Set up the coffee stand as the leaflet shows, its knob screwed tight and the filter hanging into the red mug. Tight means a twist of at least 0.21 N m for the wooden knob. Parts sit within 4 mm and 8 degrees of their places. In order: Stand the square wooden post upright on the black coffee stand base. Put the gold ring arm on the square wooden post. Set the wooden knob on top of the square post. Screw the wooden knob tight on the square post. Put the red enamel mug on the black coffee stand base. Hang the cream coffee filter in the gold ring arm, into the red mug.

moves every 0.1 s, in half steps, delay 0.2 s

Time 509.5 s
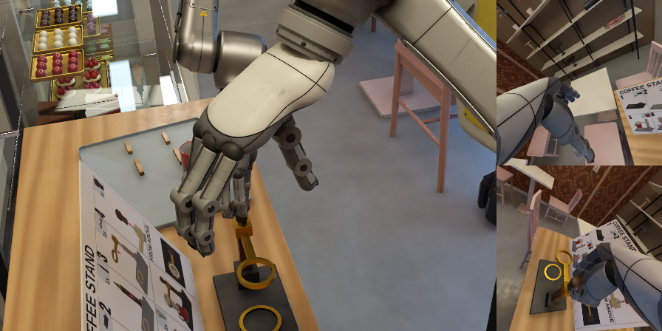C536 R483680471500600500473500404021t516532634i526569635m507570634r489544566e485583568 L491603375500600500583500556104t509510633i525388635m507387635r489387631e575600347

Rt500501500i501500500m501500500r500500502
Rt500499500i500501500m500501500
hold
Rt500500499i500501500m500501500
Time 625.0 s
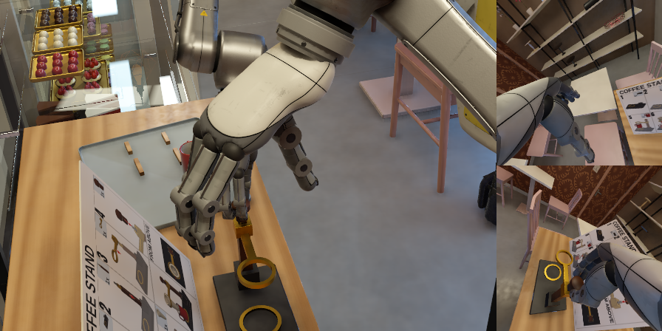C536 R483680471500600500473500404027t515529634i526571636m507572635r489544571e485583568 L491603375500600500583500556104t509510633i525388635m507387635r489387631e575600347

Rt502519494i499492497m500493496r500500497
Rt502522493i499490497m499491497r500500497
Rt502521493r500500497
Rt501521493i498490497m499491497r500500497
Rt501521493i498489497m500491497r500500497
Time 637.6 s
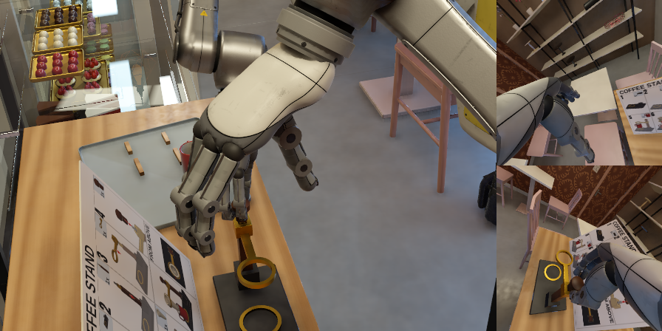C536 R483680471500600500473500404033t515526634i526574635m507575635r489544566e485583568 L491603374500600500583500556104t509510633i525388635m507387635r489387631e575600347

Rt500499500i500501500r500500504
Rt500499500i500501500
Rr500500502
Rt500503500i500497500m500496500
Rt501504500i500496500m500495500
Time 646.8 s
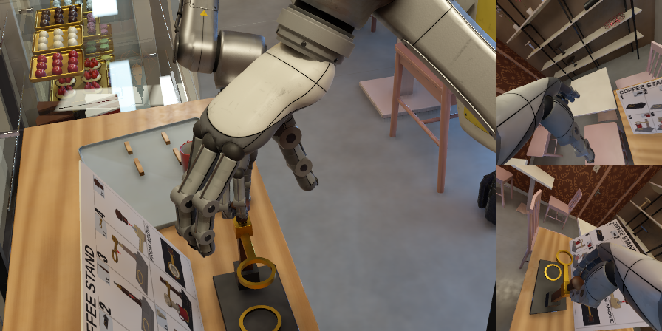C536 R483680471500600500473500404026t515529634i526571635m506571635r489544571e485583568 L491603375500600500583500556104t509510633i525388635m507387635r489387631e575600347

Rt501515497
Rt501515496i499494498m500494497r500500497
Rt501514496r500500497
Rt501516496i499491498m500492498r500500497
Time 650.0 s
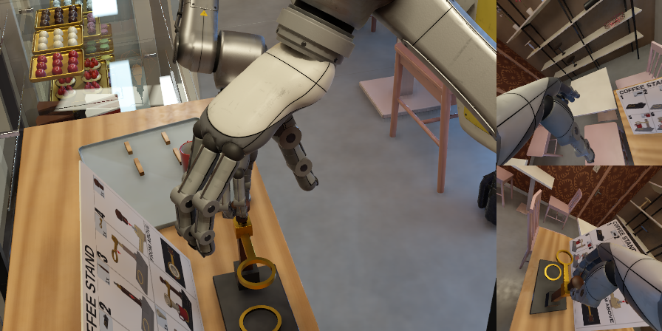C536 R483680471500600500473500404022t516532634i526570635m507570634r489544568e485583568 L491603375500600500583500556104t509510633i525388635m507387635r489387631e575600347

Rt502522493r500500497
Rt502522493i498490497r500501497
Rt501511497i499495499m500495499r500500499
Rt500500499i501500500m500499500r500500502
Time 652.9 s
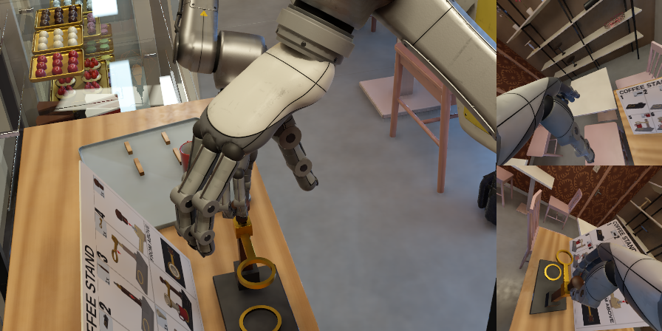C536 R483680471500600500473500404022t516532633i526569635m506569635r489544567e485583568 L491603375500600500583500556104t509510633i525388635m507387635r489387631e575600347

Rt501511497i500495499m500495498r500500499
Rt500501500i501500500m500501500r500500502
Rt500499500i500501500
Rm500501500
Rt500500499i500501500m500501500
Rt500500499i500501500m500501500
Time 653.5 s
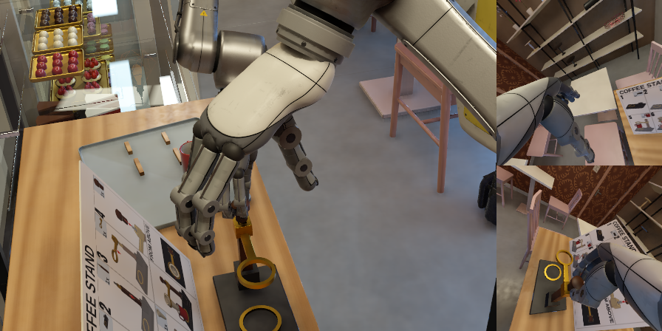C536 R483680471500600500473500404026t515529633i526571635m506571635r489544566e485583568 L491603374500600500583500556104t509510633i525388635m507387635r489387631e575600347

Rt500497500i500504500m500504500
Rt499496500
Rt500497500
Rt500499500i500502500m500502500r500499502
Rt500500501r500499503
Rt500499501i500502500r500500504
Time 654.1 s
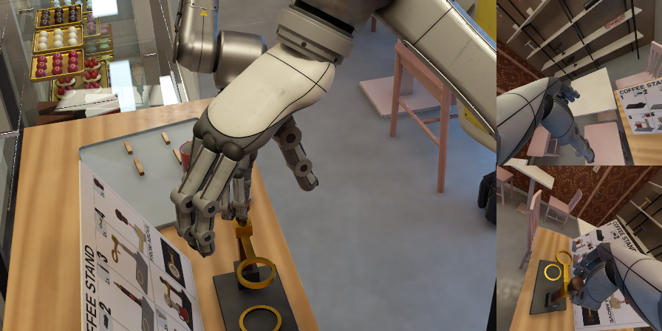C536 R483680471500600500473500404033t515526633i526574635m506575635r489544567e485583568 L491603374500600500583500556104t509510633i525388635m507387635r489387631e575600347

Rm501501500
hold
Rt501504500i500497500m500497500r500500501
Rt501505500m500495500
Rt501505500i500496500
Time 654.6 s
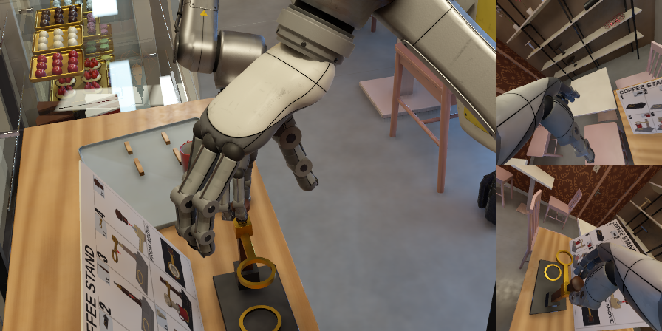C536 R483680471500600500473500404036t514525634i526576635m507577635r489544571e485583568 L491603374500600500583500556104t509510633i525388635m507387635r489387631e575600347

Rt501504500i500496500m500495500
Rt500499500
Rt500501500i500501500m500499500
Rt501509498i499498500m500497499r500500499
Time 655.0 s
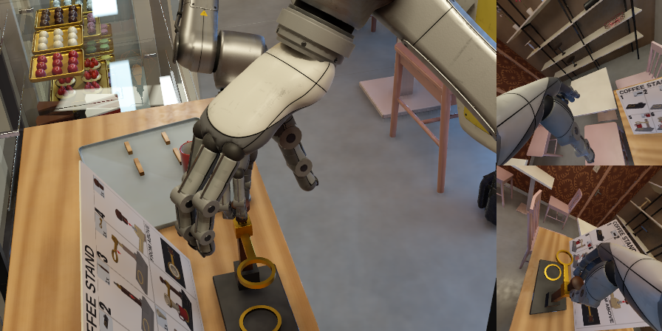C536 R483680471500600500473500404026t515529634i526571635m507571635r489544571e485583568 L491603375500600500583500556104t509510633i525388635m507387635r489387631e575600347

Rt501515496i499496499m500495498r500500497
Rt501511497i500497499m500496498
Rt501512497i500496499m500494498r500500497
Rt501513497i499494499m500492498r500500497
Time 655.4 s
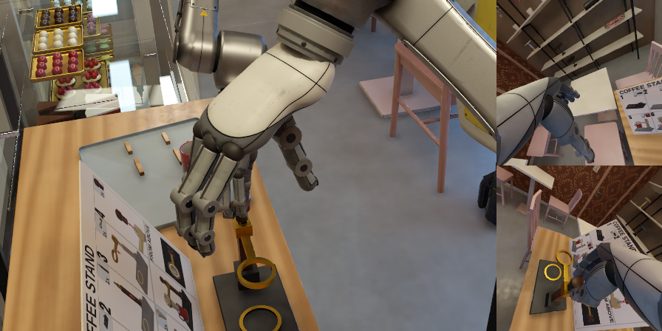C536 R483680471500600500473500404023t515531634i525570635m507570635r489544569e485583568 L491603375500600500583500556104t509510633i525388635m507387635r489387631e575600347

Rt501516496i499493499m499491497r500500497
Rt501516496r500500497
Rt501508498i500497499m500496498r500500499
Rt500500499i500501500m501501500r500500502
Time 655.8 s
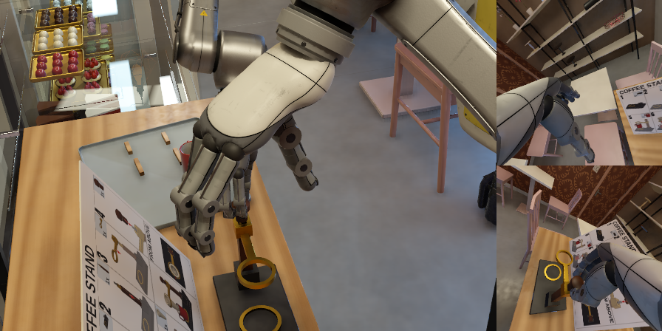C536 R483680471500600500473500404022t515531634i525569635m506570635r489544565e485583568 L491603374500600500583500556104t509510633i525388635m507387635r489387631e575600347

Rt500499500
Ri500501500m500501500
Rt500499500i500502500m500501500
Rm500502500
Rt499496500i500504500m500505500
Rm500504500
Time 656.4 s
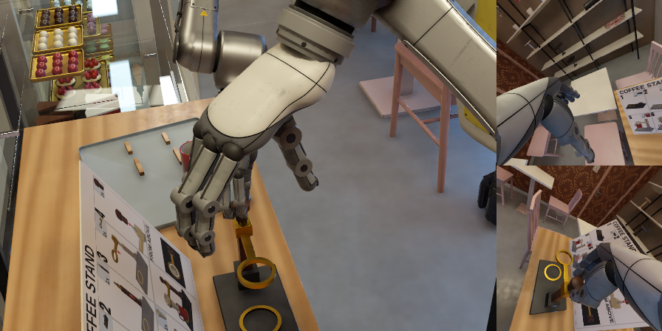C536 R483680471500600500473500404027t515529634i525571635m507572635r489544567e485583568 L491603374500600500583500556104t509510633i525388635m507387635r489387631e575600347

Rt500498500m500504500
Rt500499500i500502500r500500502
Rm500501500r500500503
Rr500500503
Rr500500502
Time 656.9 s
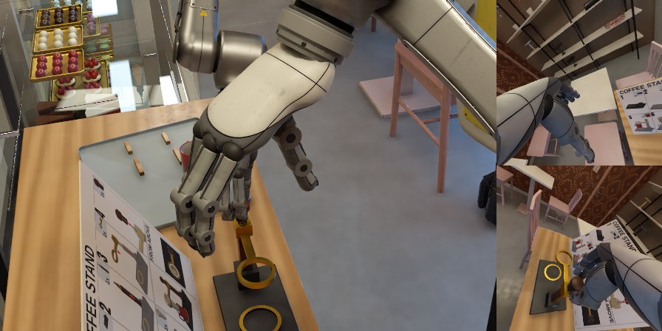C536 R483680471500600500473500404035t514526634i526575635m507577635r489544568e485583568 L491603374500600500583500556104t509510633i525388635m507387635r489387631e575600347

hold
Rt501503500i500497500m500496500r500500501
Rt501505500i500496500m500495500
Ri500496500m500495500
Rt501504500i500496500m500495500
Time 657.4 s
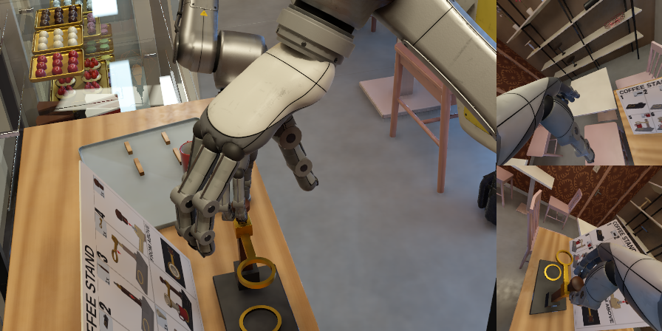C536 R483680471500600500473500404032t515527634i526575635m507575635r489544571e485583568 L491603374500600500583500556104t509510633i525388635m507387635r489387631e575600347

Rt500501500i500499500m500499500
Rt501508498i500497499m499496498r500500498
Rt501516495i499494498m499493497r500500497
Rt502520494i499492498m499491496r500500497
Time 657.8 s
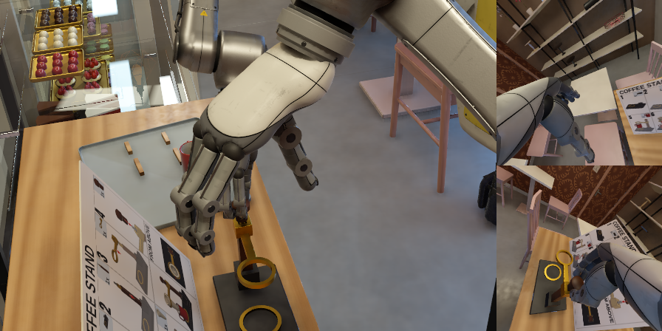C536 R483680471500600500473500404025t515530634i526571635m507571635r489544571e485583568 L491603375500600500583500556104t509510633i525388635m507387635r489387631e575600347

Rt501515496i499494499m500493498r500500497
Rt501515496i499493498r500500497
Rt501515496m500493498r500500497
Rt501515496i499494498r500500497
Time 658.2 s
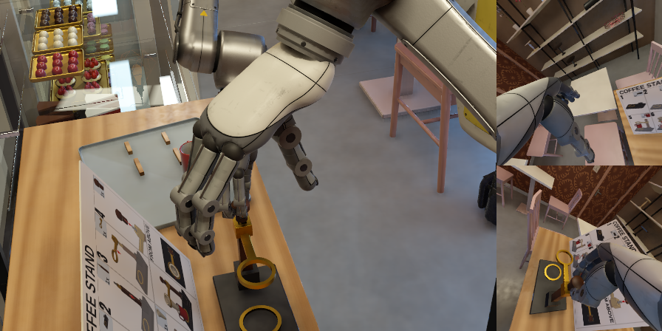C536 R483680471500600500473500404022t515532634i525570635m506570635r489544567e485583568 L491603375500600500583500556104t509510633i525388635m507387635r489387631e575600347

Rt500514496r500501497
Rt500507498i500497499m500497499r500500499
Rt500501500i500499500m501500500r500500502
Rt500499500i500501500m500501500
Rm500501500
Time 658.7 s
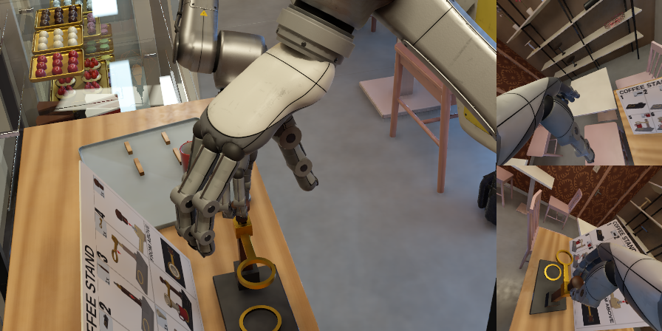C536 R483680471500600500473500404022t515531634i525569635m506570635r489544563e485583568 L491603375500600500583500556104t509510633i525388635m507387635r489387631e575600347

Rt500500499i500501500m500501500
Rt500499500i500502500m500502500
Rt499497500i500504500m500504500
Rt499496500
Rt500497500m500503500
Ri500502500m500502500r500499503
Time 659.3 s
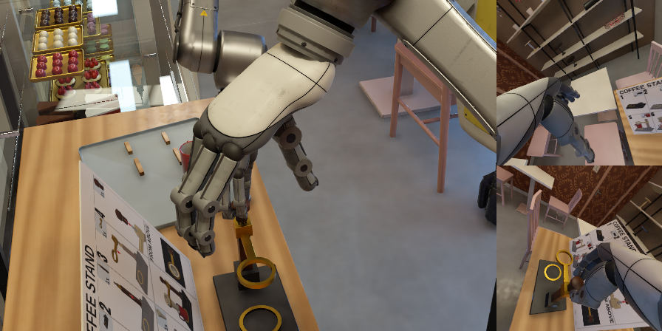C536 R483680471500600500473500404029t515528634i526572635m507573635r489544566e485583568 L491603374500600500583500556104t509510633i525388635m507387635r489387631e575600347

Rr500499504
Rr500500504
hold
Rr500500502
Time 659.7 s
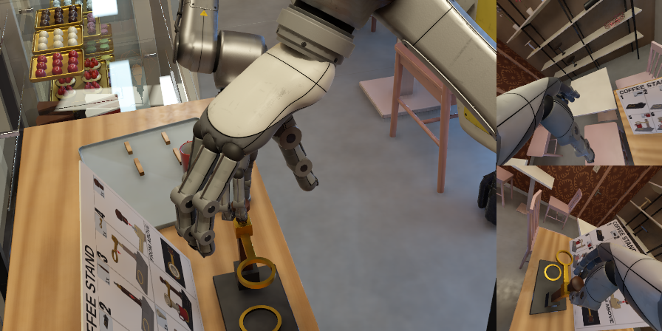C536 R483680471500600500473500404035t514525634i526576635m507576635r489543569e485583568 L491603374500600500583500556104t509510633i525388635m507387635r489387631e575600347

Rt500503500i500498500m500497500
Rt501504500i500497500m500495500
hold
Rt500503500i500497500m500495500
Rt500503501i500497501
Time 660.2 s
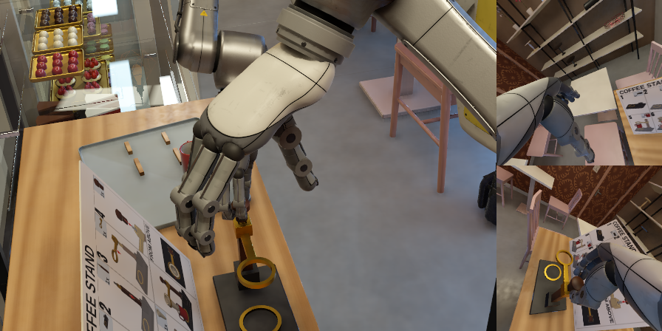C536 R483680471500600500473500404028t515528634i526573635m507572635r489543571e485583568 L491603375500600500583500556104t509510633i525388635m507387635r489387631e575600347

Rt500500501
Ri500501500m500499500
Rt501507498i500499499m500496499r500500499
Rt501510497i499498499m500495498r500500497
Rt501509497m500496498
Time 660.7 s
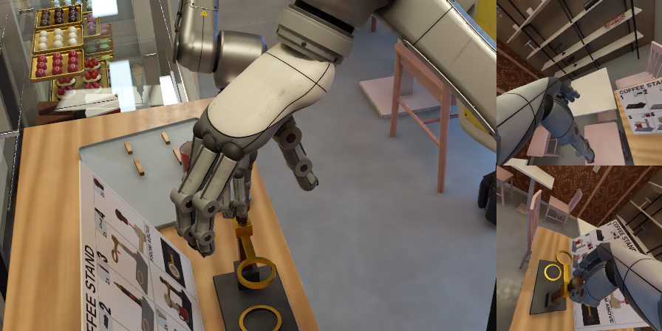C536 R483680471500600500473500404026t515528635i526571635m507570636r489543571e485583568 L491603374500600500583500556104t509510633i525388635m507387635r489387631e575600347

Rt501509498i500496499m500494498r500500497
Rt500504499i500498499m500497499r500500499
Rt500500501i500501500m500500501r500500502
Rt500499500m500501500
Ri500502500m500501500
Rt500499499i500502500m500501499
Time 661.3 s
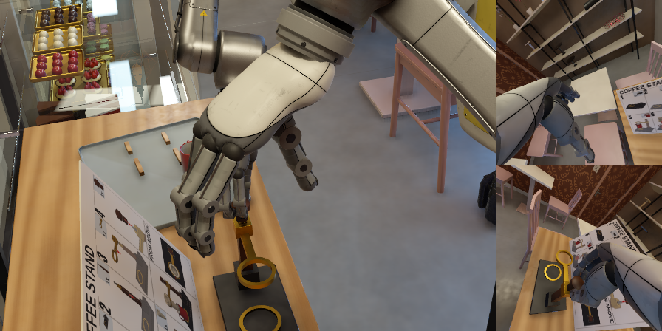C536 R483680471500600500473500404026t515529634i525571635m507571636r489543570e485583568 L491603374500600500583500556104t509510633i525388635m507387635r489387631e575600347

Rt500499500i500502500m500502500
Rt499496500i500504500m500505500
Ri500502500m500504500
Ri500502500m500504500
Rt500499500i500501501r500500501
hold
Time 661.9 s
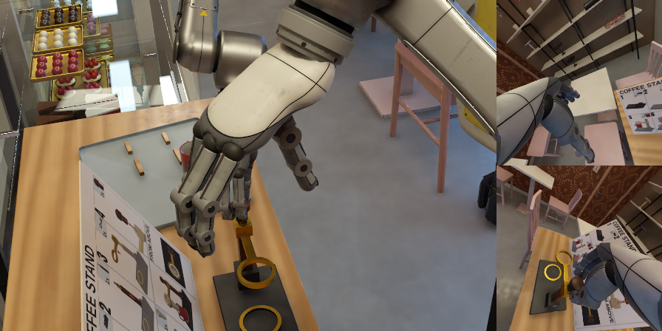C536 R483680471500600500473500404033t514526634i525575635m507575635r489543570e485583568 L491603374500600500583500556104t509510633i525388635m507387635r489387631e575600347

Ri500501500
Ri500501500
hold
Rt501504500i500496500m500496500
Rt501505500i500495500m500495500
Ri500495500m500495500
Rt501504500i500495500m500495500
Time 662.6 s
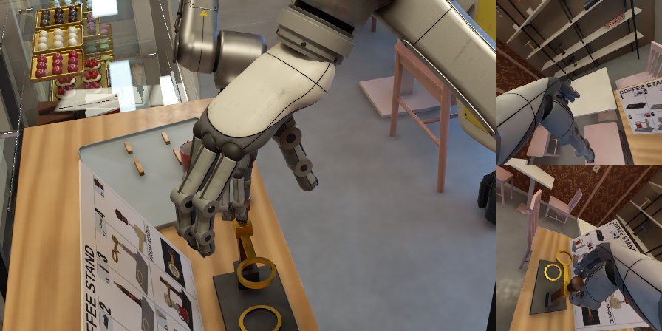C536 R483680471500600500473500404032t515526634i525574635m507575635r489543571e485583568 L491603374500600500583500556104t509510633i525388635m507387635r489387631e575600347

Rt500499500i501500500m500499500
Rt500506498i500498499m500497498r500500499
Rt501515496i499494498m500494497r500500497
Rt502520494i498491497m499491496
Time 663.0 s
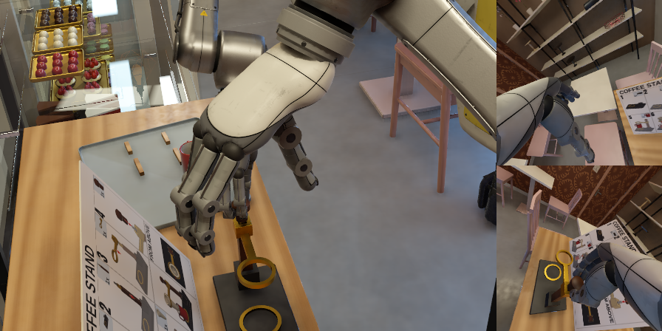C536 R483680471500600500473500404026t515529634i526570635m507571635r489543571e485583568 L491603375500600500583500556104t509510633i525388635m507387635r489387631e575600347

Rt501515496i499494498m500494498r500500497
Rt501515496i499493498m500493498r500500497
Rt501515496r500500497
Rt501516495i499492498m499492497r500500497
Rt501517495r500501497
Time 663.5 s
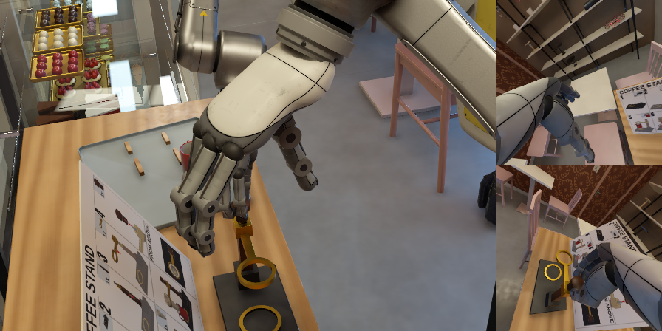C536 R483680471500600500473500404022t515531633i525569635m507570635r489543567e485583568 L491603375500600500583500556104t509510633i525388635m507387635r489387631e575600347

Rt500509498i499496499m500496499r500500499
Rt500499500i500501500m501500500r500500502
Rm501501500
Ri500501500m500501500
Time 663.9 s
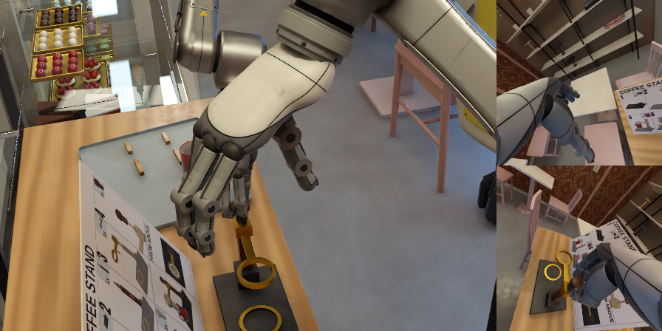C536 R483680471500600500473500404023t515530634i525569635m507570635r489543564e485583568 L491603375500600500583500556104t509510633i525388635m507387635r489387631e575600347

Rt500500499i500501500m500501500
Rt500499500i500502500m500502500
Rt500497500i500504500m500504500
Rt499497500i500503500
Rm500503500
Rt500499500i500502500m500502500r500500503
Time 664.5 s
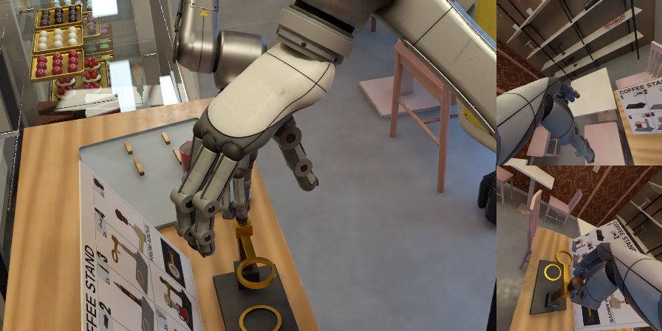C536 R483680471500600500473500404030t515527634i526573635m507574635r489543566e485583568 L491603374500600500583500556104t509510633i525388635m507387635r489387631e575600347

Rr500500504
Rr500500504
Rt500499500i500501500
hold
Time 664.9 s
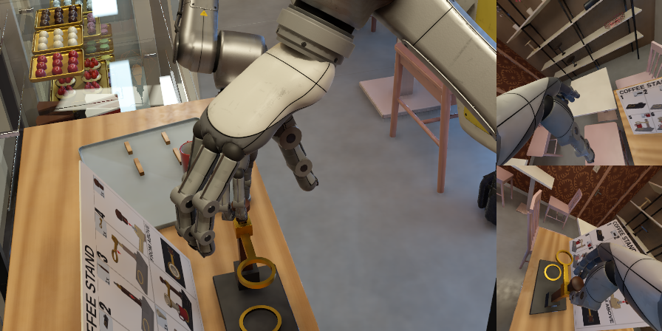C536 R483680471500600500473500404034t515526633i526576635m507576635r489543570e485583568 L491603374500600500583500556104t509510633i525388635m507387635r489387631e575600347

Rt500502501i500498501m500497501r500500501
Rt500503501i500497501m500496501
Ri500496500m500495500
Rt501505500i500494500m500495500
Rt500501500i500498500m500499500
Rt501508498i499496499m500496498r500500499
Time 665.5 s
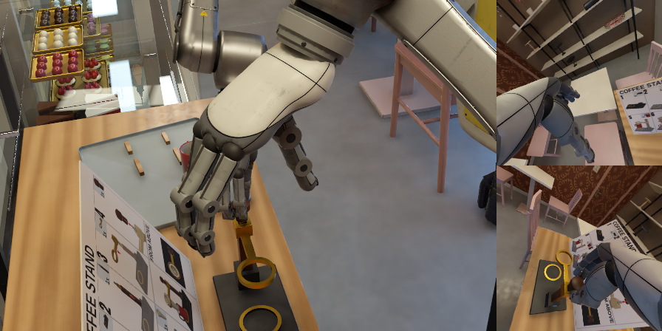C536 R483680471500600500473500404028t515528634i526573636m507572636r489543571e485583568 L491603375500600500583500556104t509510633i525388635m507387635r489387631e575600347

Rt501515496i499494498m500493497r500500497
Rt501510498i499496499m500495498
Rt501511497i500495499m499494498r500500497
Rt501513496i499494498r500500497
Rt501514496m500493497r500500497
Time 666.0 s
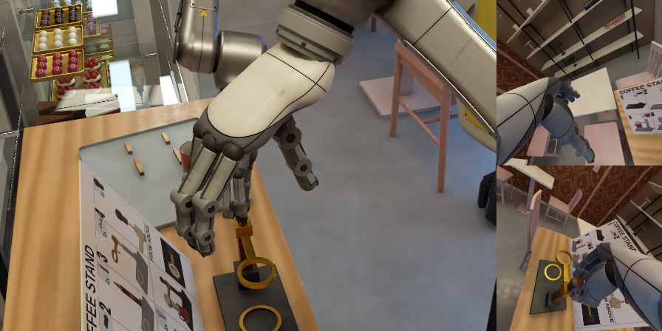C536 R483680471500600500473500404023t515531634i525570635m507570635r489543569e485583568 L491603375500600500583500556104t509510633i525388635m507387635r489387631e575600347

Rt501514496i499493498m500492497r500500497
Rt501515496r500501497
Rt500507498i500496499m500496499r500500499
Rt500500499i499500500m499500500r500500502
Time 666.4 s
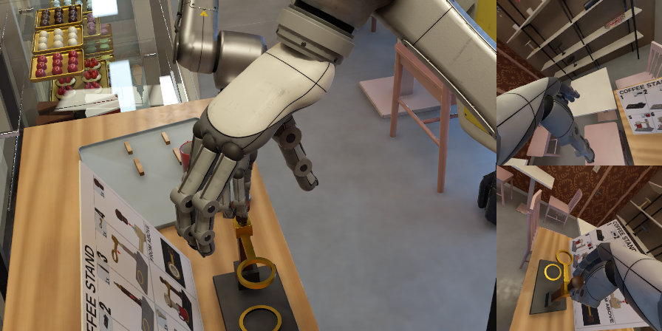C536 R483680471500600500473500404022t515531634i525569635m507569635r489544565e485583568 L491603375500600500583500556104t509510633i525388635m507387635r489387631e575600347

Rt500499500i500501500m500501500
Rm500501500
Rt500500501i500501500m500502500
Rt500499500i500502500
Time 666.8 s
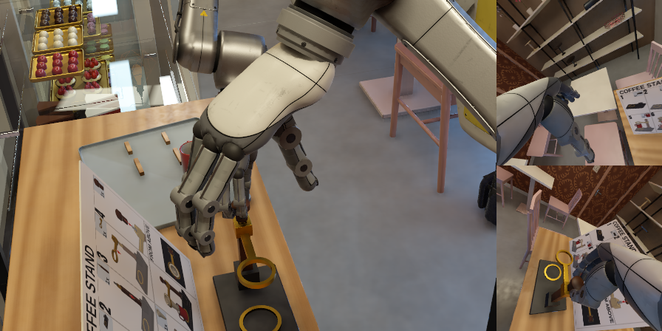C536 R483680471500600500473500404025t515529634i525570635m506570635r489544566e485583568 L491603374500600500583500556104t509510633i525388635m507387635r489387631e575600347

Rt499497500i500504500m500504500
Ri500504500
Ri500503500m500504500r500500501
Ri500502500r500500503
Rt500499500i500502500r500500504
hold
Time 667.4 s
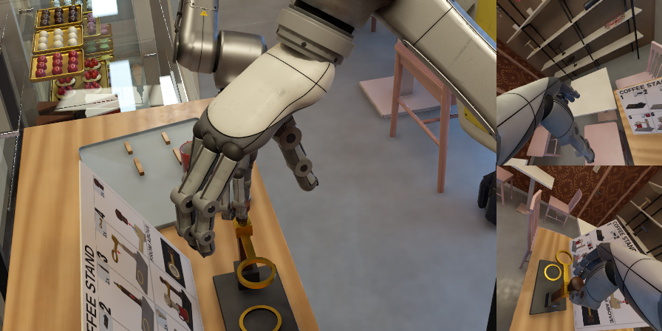C536 R483680471500600500473500404033t515526634i526574635m506575635r489544567e485583568 L491603374500600500583500556104t509510633i525388635m507387635r489387631e575600347

Rr500500502
hold
Rt501503500i500497500m501497500
Rt501505500i500496500m501496500
Ri500496500m500496500
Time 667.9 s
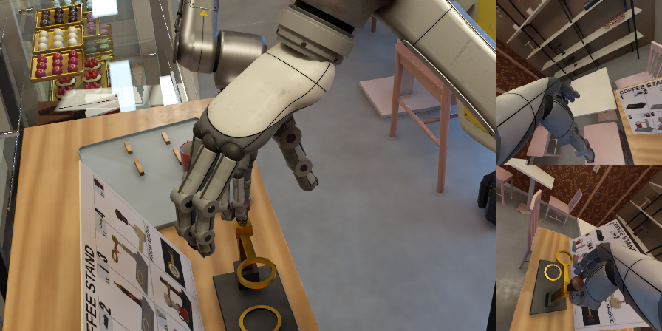C536 R483680471500600500473500404035t514525634i526576635m506576635r489544571e485583568 L491603375500600500583500556104t509510633i525388635m507387635r489387631e575600347

Rt501504500i500496500m500495500
Rt500499500i500496500
Rt500503500i499500500m500499500
Rt501511497i499497499m500497498r500500498
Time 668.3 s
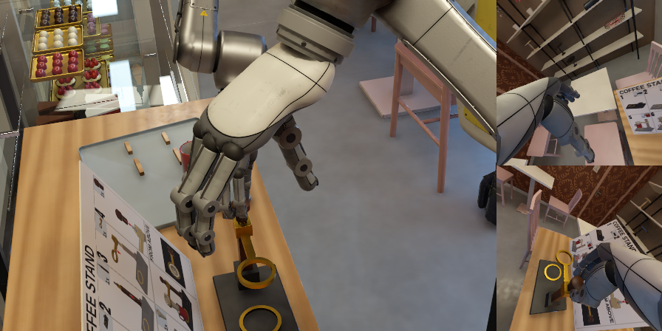C536 R483680471500600500473500404026t515529634i526571635m507571635r489544571e485583568 L491603375500600500583500556104t509510633i525388635m507387635r489387631e575600347

Rt501514497i499497499m500496498r500500497
Rt501510497i500497499m500497498r500500497
Rt500511497i500496499m499496498r500500497
Rt501513496i500495498m499494498r500500497
Rt501514496i499494498r500500497
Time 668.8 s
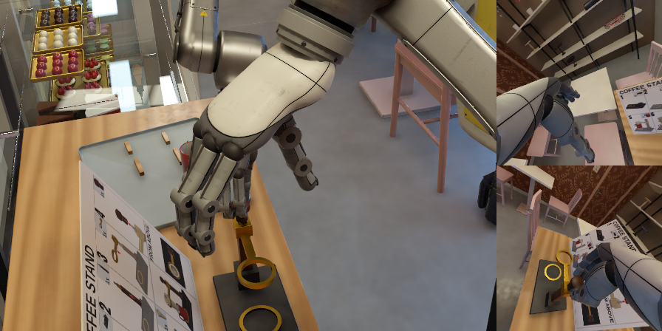C536 R483680471500600500473500404023t515531634i525570635m507571634r489544567e485583568 L491603375500600500583500556104t509510633i525388635m507387635r489387631e575600347

Rt501515496i499493498m500493498r500501497
Rt500508498i500497499m500497499r500500499
Rt500499500i500500501m500501500r500500502
Ri500501500
Ri500501500m500501500
